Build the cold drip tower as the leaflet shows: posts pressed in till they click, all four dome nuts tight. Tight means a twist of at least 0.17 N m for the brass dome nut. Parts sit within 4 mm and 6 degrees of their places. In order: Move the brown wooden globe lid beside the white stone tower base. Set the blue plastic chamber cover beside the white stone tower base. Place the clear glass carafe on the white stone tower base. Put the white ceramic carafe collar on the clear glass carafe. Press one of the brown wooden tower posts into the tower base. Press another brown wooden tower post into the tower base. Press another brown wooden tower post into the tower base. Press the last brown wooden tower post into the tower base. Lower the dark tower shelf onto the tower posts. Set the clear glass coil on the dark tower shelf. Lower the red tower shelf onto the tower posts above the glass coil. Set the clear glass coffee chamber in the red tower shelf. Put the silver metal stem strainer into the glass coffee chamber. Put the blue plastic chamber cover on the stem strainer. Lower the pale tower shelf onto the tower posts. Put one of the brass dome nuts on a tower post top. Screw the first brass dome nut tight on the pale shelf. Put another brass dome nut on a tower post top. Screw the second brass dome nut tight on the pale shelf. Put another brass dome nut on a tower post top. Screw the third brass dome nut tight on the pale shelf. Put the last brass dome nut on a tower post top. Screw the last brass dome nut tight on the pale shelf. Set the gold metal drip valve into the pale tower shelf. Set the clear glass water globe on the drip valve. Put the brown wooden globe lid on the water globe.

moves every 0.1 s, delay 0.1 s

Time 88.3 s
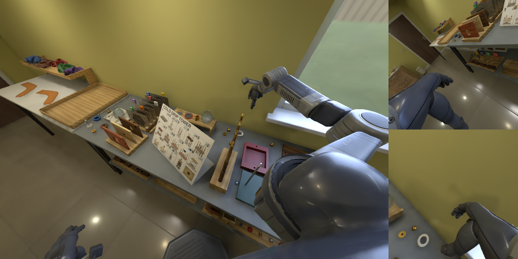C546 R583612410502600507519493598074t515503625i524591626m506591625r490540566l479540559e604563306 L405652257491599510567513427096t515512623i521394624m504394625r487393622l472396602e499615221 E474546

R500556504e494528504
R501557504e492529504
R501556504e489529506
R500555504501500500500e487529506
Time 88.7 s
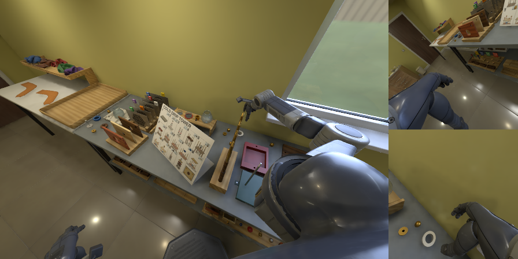C546 R583638412501600507519493598074t515503625i524591626m506591625r490540566l479540559e600576308 L405652257491599510567513427096t515512623i521394624m504394625r487393622l472396602e499615221 E474546

R501552504e486526506
R501545502
R500538501
R500529500
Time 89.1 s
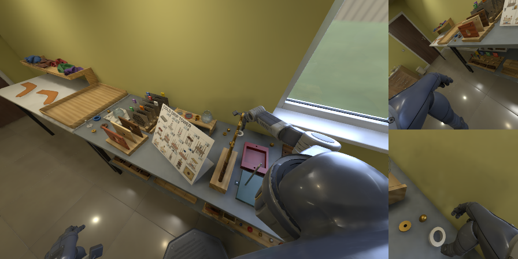C546 R583659414501600508519492598074t515503625i524591626m506591625r490540566l479540559e594587311 L405651257491599510567513427096t515512623i521394624m504394625r487393622l472396602e499615221 E474546

R500520499
R500510498
hold
hold
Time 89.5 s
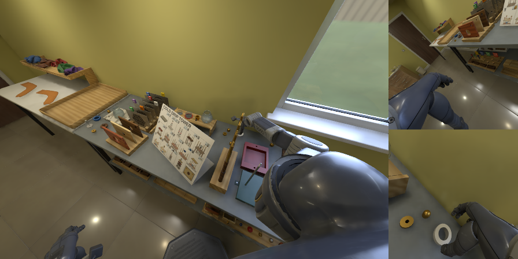C546 R584665414501600508519492598074t515503625i524591626m506591625r490540566l479540559e592590311 L405651257491599510567513427096t515512623i521394624m504394625r487393622l472396602e499615221 E474546

hold
R500504498
R501511497
R500517497
R500519499
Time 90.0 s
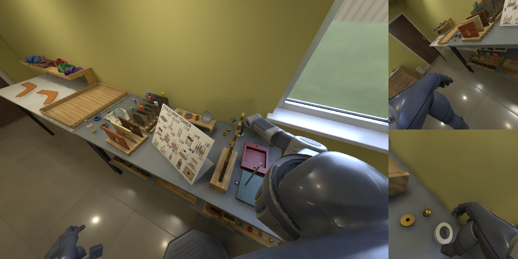C546 R584669413502600508519492598074t515503625i524591626m506591625r490540566l479540559e590592311 L405651257491599510567513427096t515512623i521394624m504394625r487393622l472396602e499615221 E474546

R499517499e491505505
R500512499
R500508499
R500505498
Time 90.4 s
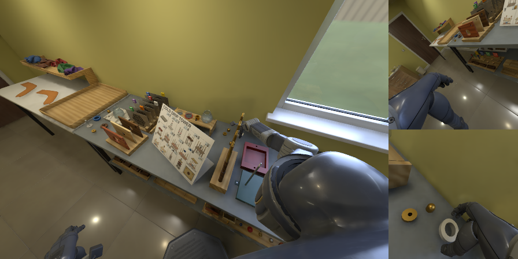C546 R584676413501600508519492598074t515503625i524591626m506591625r490540566l479540559e587595313 L405651257491599510567513427096t515512623i521394624m504394625r487393622l472396602e499615221 E474546

R499502498
hold
hold
hold
